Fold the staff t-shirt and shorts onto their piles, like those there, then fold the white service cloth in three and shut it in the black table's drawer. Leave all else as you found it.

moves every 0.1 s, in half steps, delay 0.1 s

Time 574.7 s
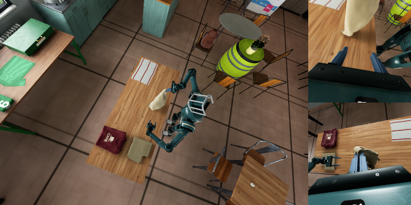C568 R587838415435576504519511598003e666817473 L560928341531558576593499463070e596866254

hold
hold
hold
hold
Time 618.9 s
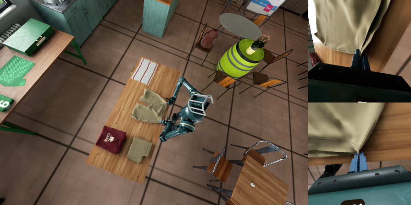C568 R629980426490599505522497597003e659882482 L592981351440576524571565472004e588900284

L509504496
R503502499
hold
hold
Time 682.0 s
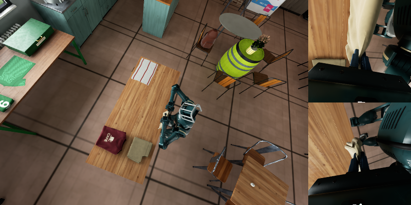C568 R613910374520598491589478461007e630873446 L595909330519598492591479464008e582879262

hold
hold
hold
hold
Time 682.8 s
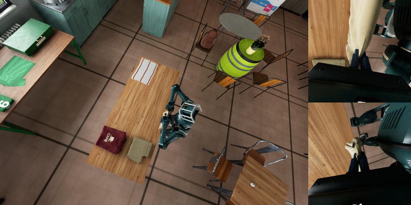C568 R613910374520598491589478461007e630874446 L595909330519598492591479464008e582879262

hold
hold
hold
hold
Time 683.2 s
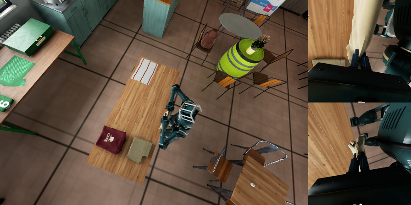C568 R613910374520598491589478461007e630873446 L595909330519598492591479464008e582879262

hold
hold
hold
hold
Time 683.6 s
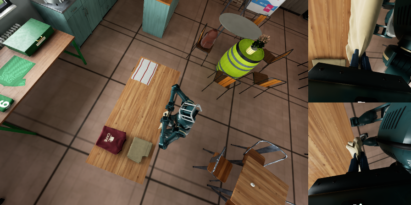C568 R613910374520598491589478461007e630874446 L595909330519598492591479464008e582879262

hold
hold
hold
hold
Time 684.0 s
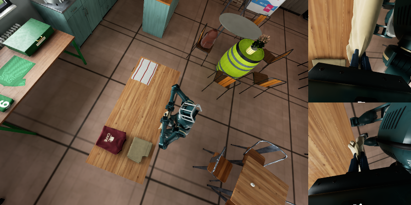C568 R613910374520598491589478461007e630874446 L595909330519598492591479464008e582879262

hold
hold
hold
hold
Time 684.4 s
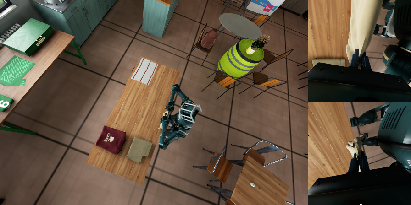C568 R613910374520598491589478461007e630874446 L595909330519598492591479464008e582879262

hold
hold
hold
hold
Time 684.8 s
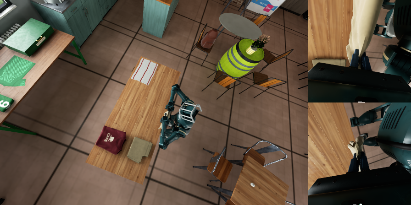C568 R613910374520598491589478461007e630874446 L595909330519598492591479464008e582879262

hold
hold
hold
hold
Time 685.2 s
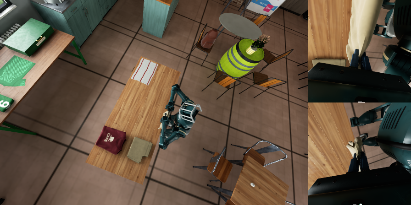C568 R613910374520598491589478461007e630874446 L595909330519598492591479464008e582879262

hold
hold
hold
hold
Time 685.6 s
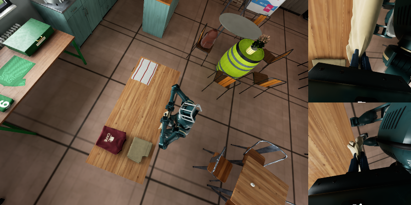C568 R613910374520598491589478461007e630874446 L595909330519598492591479464008e582879262

hold
hold
hold
B500501500
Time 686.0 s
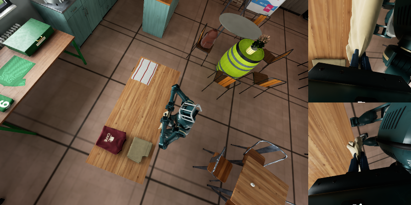C568 R613910374520598491589478461007e630874446 L595909330519598492591479464008e582879262

B500504500
B501506500
B501509500
L500500500499500497500 B501511501
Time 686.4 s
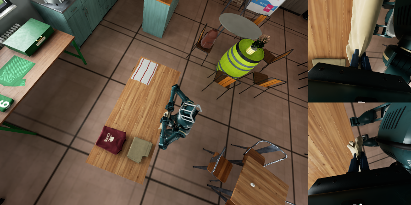C568 R613910373520598491589478461007e629874445 L595909328519598492591479464008e581879261

B501514501
B501516501
B501519500
L500498500 B501521500
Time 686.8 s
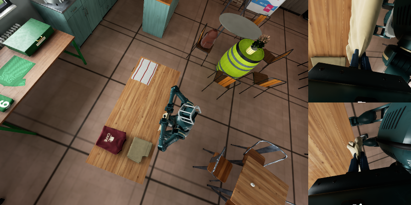C568 R610910368520598491589478461007e626874440 L592909323520598492591478464008e579879256

B502523501
B502525501
B502527501
B502528501
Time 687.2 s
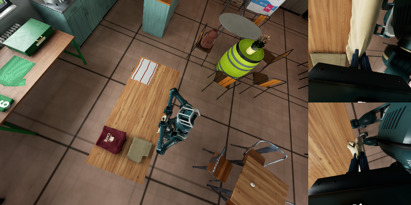C568 R606910359520598491590478461007e622874431 L588909314520598492591478464008e575879247

B502530502
B502532501
B502534501
B503535501
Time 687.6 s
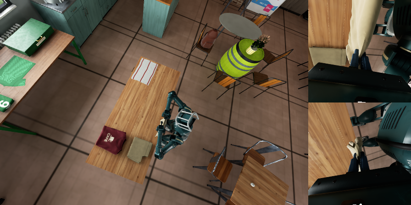C568 R600910347520598491590478462007e616874419 L582909302520598492591478464008e569879235

B503536502
B503537502
B503538501
B503539501
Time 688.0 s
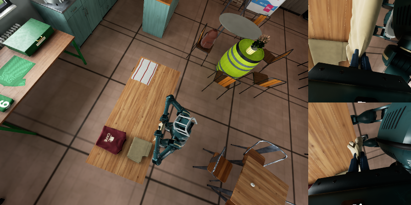C568 R593910333520598491590478462007e608874405 L575909288520598492591478465008e563879220

B503540502
B502540502
B502540501
B503540501
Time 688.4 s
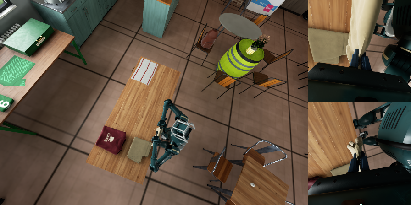C568 R586910319520598491590478462007e600874389 L569909274520598492591478465008e556879204

B503540502
B503539502
B503539501
B503538501
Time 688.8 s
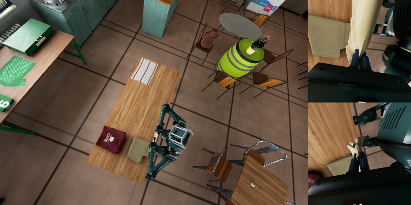C568 R577910300520598491590478463007e592874373 L560909255520598492591478466008e549879188

B503538502
B503537502
B503536501
B502535501
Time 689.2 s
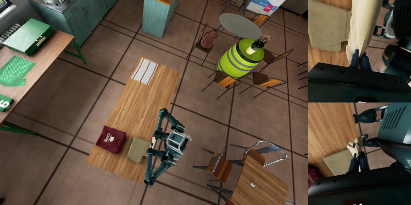C568 R570910285520598491590478463007e585873357 L553909240520598492592478466008e542879173

B502534501
B502532501
B502530501
B502528501
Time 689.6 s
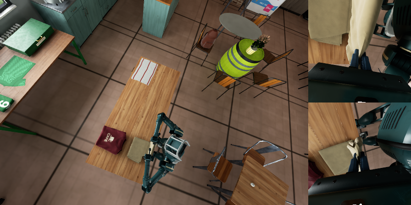C568 R564910271520598492590478463007e578873344 L547909226520598492592478466008e536879159

B502527501
B502525501
B502523501
B502520501
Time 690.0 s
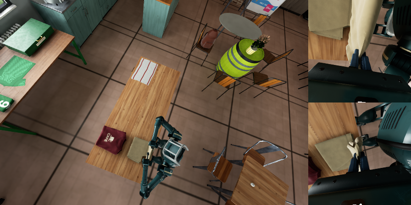C568 R559910262520598492591478464007e573873333 L543909217520598492592478467008e531879148

B501518501
B501516501
B501514500
B501511500
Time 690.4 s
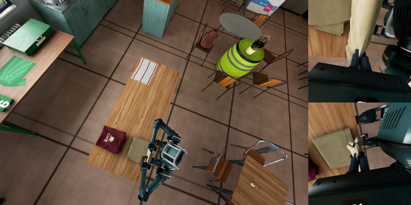C568 R555910253520598492591478464007e569873325 L539909208520598492592478467008e528879140

B501508500
B500506501
hold
hold
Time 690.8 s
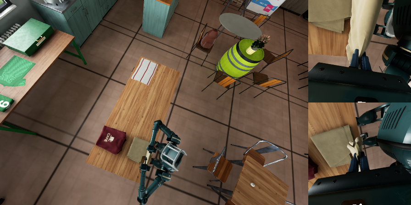C568 R554910250520598492591478464007e567873322 L537909204520598492592478467008e526879137

hold
hold
hold
hold
hold
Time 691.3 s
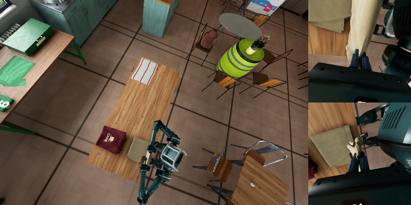C568 R554910249520598492591478464007e567874322 L537909204520598492592478467008e526879136

hold
hold
hold
hold
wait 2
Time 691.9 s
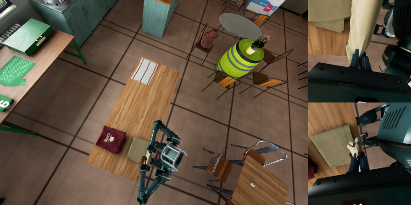C568 R554910249520598492591478464007e567873322 L537909204520598492592478467008e526879136

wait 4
R504500505 L504500505
R507502512 L507502512
R512504519 L512504519
R515506524498500499500 L515506524
